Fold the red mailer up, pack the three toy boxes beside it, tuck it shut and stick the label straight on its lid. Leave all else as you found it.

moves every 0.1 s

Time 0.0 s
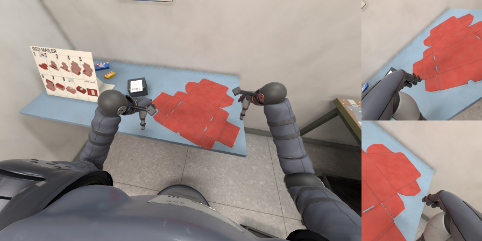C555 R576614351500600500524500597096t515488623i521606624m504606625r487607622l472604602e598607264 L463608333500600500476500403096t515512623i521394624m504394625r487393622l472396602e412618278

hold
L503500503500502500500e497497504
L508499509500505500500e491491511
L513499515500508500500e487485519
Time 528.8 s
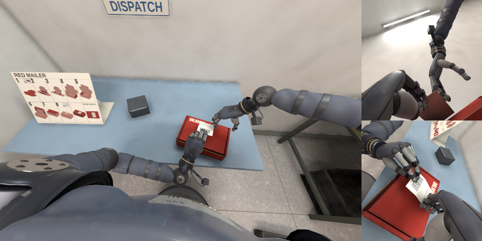C555 R554624329512599489407515534066t515507624i521587625m504588625r488588622l472590609e621545275 L528623320544522587484597483000t513461624i520450624m504452624r490457556l478458550e425619287

L499503498
L499502500
L499502500
hold
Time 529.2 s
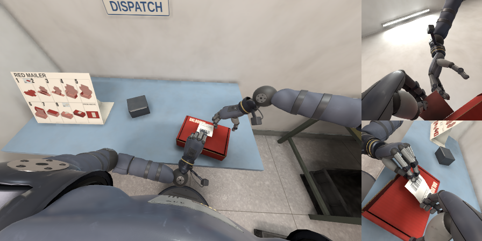C555 R554624329513599489407515534066t515507624i521587625m504588625r488588622l472590609e621545275 L528624320544523587484597482000t513461624i520450624m504452624r490457556l478458550e425619287

hold
L500500500
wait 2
L500500500499500500500
L500501499498500501500
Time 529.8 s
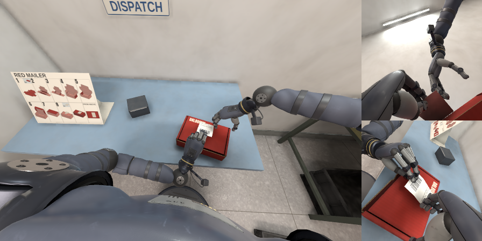C555 R554625329512599489407515534066t515507624i521587625m504588625r488588622l472590609e621545275 L528624320544524587484597481000t513461624i520450624m504452624r490457556l478458550e425619287

L500502499497500502500
L500503499496500502500
L500503499495500501500
L500503498495500501500
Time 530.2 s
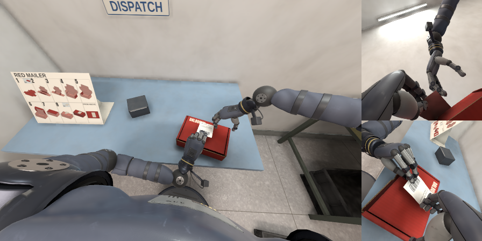C555 R554625329513599489407515534066t515507624i521587625m504588625r488588622l472590609e621545275 L528626320543530585482595475000t513461624i520450624m504452624r490457556l478458550e424619286

L500503498495500502500
L500503499495500503500
L500502499495500503500
L500502499494499503500
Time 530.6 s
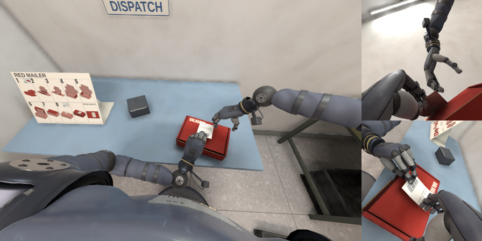C555 R554625329513599489407515534066t515507624i521587625m504588625r488588622l472590609e621545275 L528627319541538583478592468000t513461624i520450624m504452624r490457556l478458550e423620285

L499502499494499502500
L500502500494500502500
L500502500495500503500
L500502500495500503500
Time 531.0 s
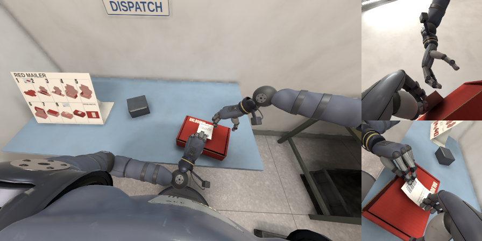C555 R554624329513599489407515534066t515507624i521587625m504588625r488588622l472590609e621545275 L528628319539547579475588460000t513461624i520450624m504452624r490457556l478458550e423620284

L500502500494500503500
L500502500494500503500
L500502500495499503500
L500502501495499502500
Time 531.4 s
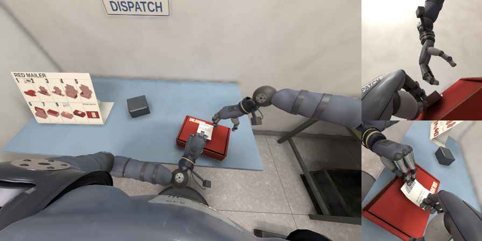C555 R554624329512599489407515534066t515507624i521587625m504588625r488588622l472590609e621545275 L528630319537555575472584453000t513461624i520450624m504452624r490457556l478458550e422620284

L500501501496500501500
L500501500497500501500
L500500500499500501500
hold
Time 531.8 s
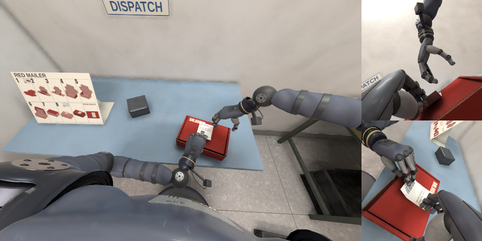C555 R554625329512599489407515534066t515507624i521587625m504588625r488588622l472590609e621545275 L528630319536558573471582450000t513461624i520450624m504452624r490457556l478458550e422620284

hold
hold
R497500500
R493501501
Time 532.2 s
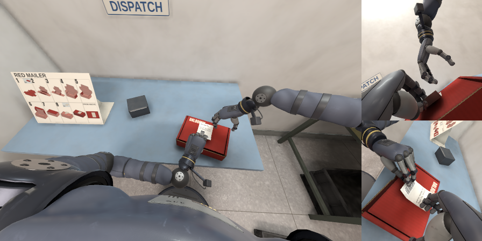C555 R553625329512599489407515534066t515507624i521587625m504588625r488588622l472590609e621545275 L528630319536557574471582451000t513461624i520450624m504452624r490457556l478458550e422620284

R490502501e494496507
R488502502 Lt497479491e501499503
R487502502
R487504502
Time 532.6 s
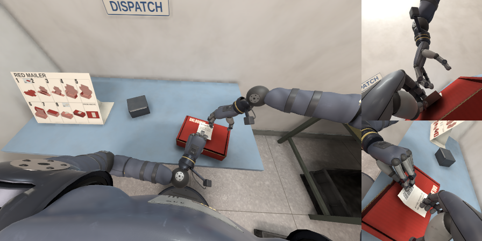C555 R548626330513599489407516533066t515507624i521587625m504588625r488588622l472590609e618544279 L528630319536557574471582451000t512461624i520450624m504452624r490457556l478458550e423620285

R488507501
R488507502
R489508502
R491509502
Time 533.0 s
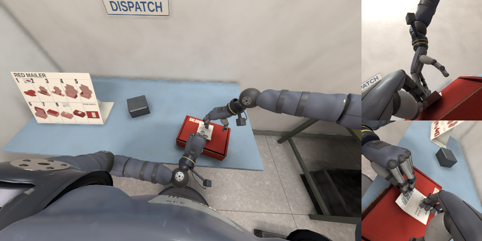C555 R543629331513599489407516533066t515507624i521587625m504588625r488588622l472590609e615546282 L528630319536557574471582451000t512461624i520450624m504452624r490457556l478458550e423620285

R493508501
R495506501
R497503500
hold
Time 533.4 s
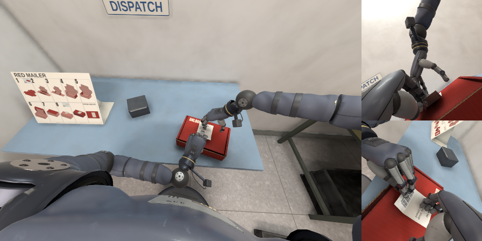C555 R541631331513599489407515534066t515507624i521587625m504588625r488588622l472590609e613547284 L528630319536557573471582450000t512461624i520450624m504452624r490457556l478458550e423620285

hold
hold
R501501500
R501504500
R501506499
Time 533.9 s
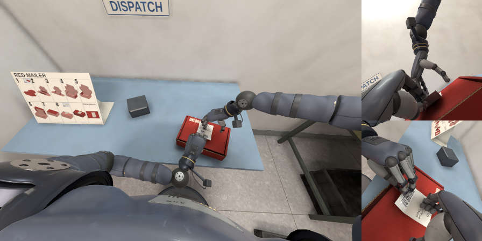C555 R542632331512599489407515534066t515507624i521587625m504587625r488588622l472590609e613548284 L528630319536557574471582451000t512461624i520450624m504452624r490457556l478458550e423620285

R501507499
R501508499
hold
hold
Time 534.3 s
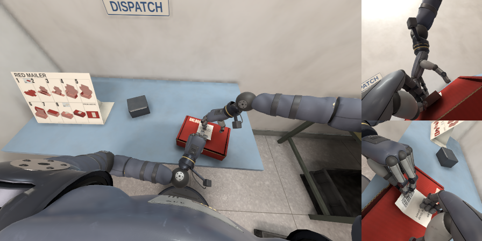C555 R541633332511599490407514534065t515507624i521586625m504586624r488588622l472590609e614549284 L528630319536557574471582451000t512461624i520450624m504452624r490457556l478458550e423620285

R502507499i500502501m499501502
hold
Ri500503501
Rm499502501
